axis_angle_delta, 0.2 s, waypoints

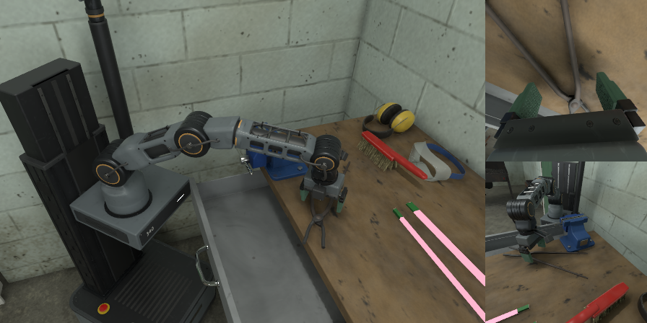R 665 164 940, 4 17 -98, 100 -3 3, 93. Camera 792 -577 1663, -36 69 -63, 89 46 0

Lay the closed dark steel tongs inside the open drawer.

position: -0.6 0.9 -0.9; rotation: 0.07 -0.88 0.47 0.1
